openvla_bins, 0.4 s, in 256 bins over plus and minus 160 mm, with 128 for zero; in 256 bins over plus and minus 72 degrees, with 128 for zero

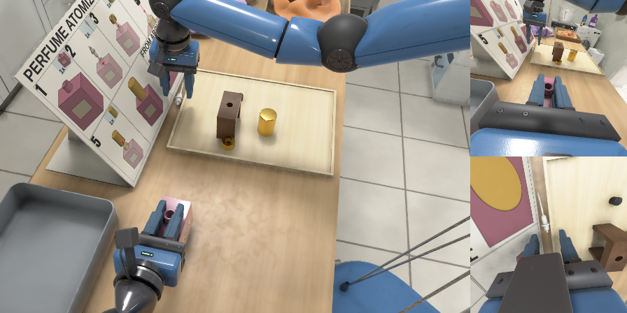R -128 -151 911, -5 59 80, 99 11 -3, 42. L -109 94 678, 18 -61 77, 98 19 -8, 20. Base. Camera 703, 5 -60 -80

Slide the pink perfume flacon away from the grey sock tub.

128 128 128 128 128 128 114 148 138 121 127 129 130 37 128 128 128
